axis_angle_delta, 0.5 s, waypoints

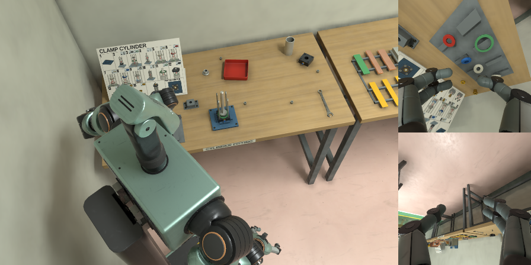R 283 -207 946, 51 12 -85, -23 97 0, 70, tips 0 -44 145, 12 43 147, -12 43 147. L 309 510 981, -6 38 -92, -95 -29 -6, 40, tips 0 29 129, 12 -28 131, -12 -28 131. Base. Camera -69 -425 2317, 28 47 -84, 77 -63 -9

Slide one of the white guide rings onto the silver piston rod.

right position: 0.0 0.0 0.0; gripper: 7.0; thumb: 0.0 0.1 0.0; index: 0.0 0.0 0.0; middle: 0.0 0.0 0.0
left position: -7.7 5.8 -8.2; rotation: 0.40 0.32 -0.86 13.7; gripper: 4.0; index: 0.0 0.0 0.0; middle: 0.0 0.0 0.0
base: 0.0 0.0 0.0
